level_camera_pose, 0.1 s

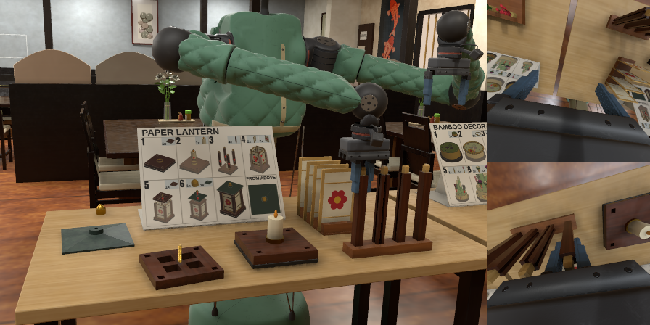R 293 300 1136, 0 100 1, -96 0 -28, 21. L 586 106 1408, 0 100 0, -96 0 -30, 110. Base. Camera 473, 1 21 98, 100 -3 0
R573575534500600501404500472021 L646527602500600500404500470110 B500500500

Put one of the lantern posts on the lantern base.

R573570534500600501404500472000 L646527602500600500405500470110
